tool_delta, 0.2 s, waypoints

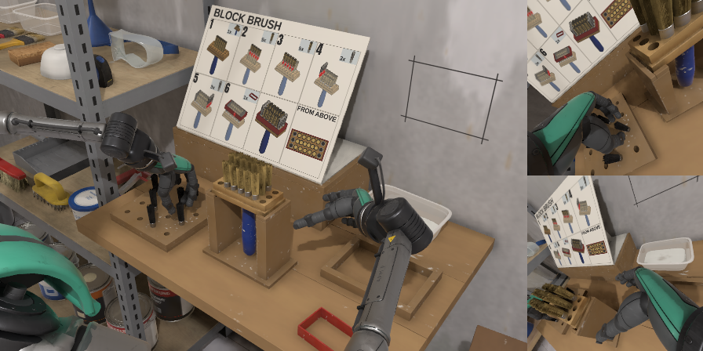R 86 545 756, -79 47 39, 52 17 84, 96, tips 15 -12 123, 21 106 124, 4 106 125, -12 107 122, -28 104 102. L -179 620 892, 0 100 0, -63 0 -78, 26, tips 15 -26 124, 23 -67 126, 6 -67 125, -10 -41 66, -22 -39 59. Base. Camera 692, -1 53 85, 100 1 0

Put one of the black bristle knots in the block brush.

R500500500t500500500i500500500m500500500r500500500l500500500 L500500500500500500495t500496501i500507500m500505500r500500500l500500500 B500500500
